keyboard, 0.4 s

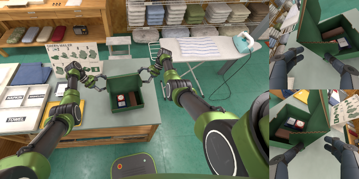R 48 760 585, -78 63 2, -35 -46 82, 53, tips 0 -36 145, 12 35 147, -12 34 146. L -214 762 530, 71 62 33, 1 46 -89, 53, tips 0 36 146, 12 -35 147, -12 -35 146. Base. Camera 948, 0 85 53, 100 0 0

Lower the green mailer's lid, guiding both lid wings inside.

R> a30 r3 s4 i12 q3 l7 x1 L> d29 r4 w9 i8 e3 j12 x1
